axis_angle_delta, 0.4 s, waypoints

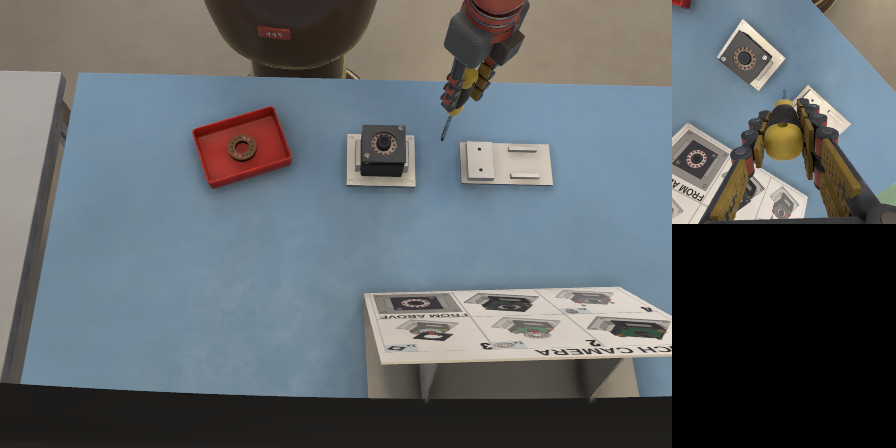R 408 324 231, -1 -1 -100, -77 64 0, 30. Base. Camera 934 202 1029, -35 -3 -94, -13 99 1

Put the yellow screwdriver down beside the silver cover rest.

position: 1.0 6.0 -2.3; rotation: 0.02 0.00 1.00 40.8; gripper: 0.0
base: 0.0 0.0 0.0
